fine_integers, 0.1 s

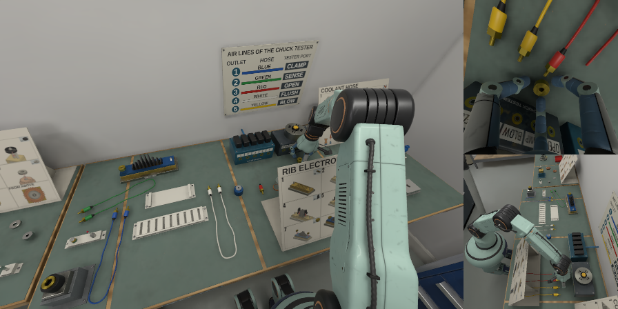R 488 -313 20, 5 -1 -100, 2 100 -1, 41, tips 0 -29 146, 25 15 146, -25 15 146. Base. Camera 51 185 650, 66 -22 -72, -32 -95 0
48829,-31335,1960,277,30910,-136,4145,0,-2859,14633,2462,1454,14620,-2501,1467,14638,0,0,0

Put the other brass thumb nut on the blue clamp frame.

48835,-31330,1697,278,30898,-144,4158,0,-2867,14634,2472,1466,14620,-2425,1491,14688,9,14,0
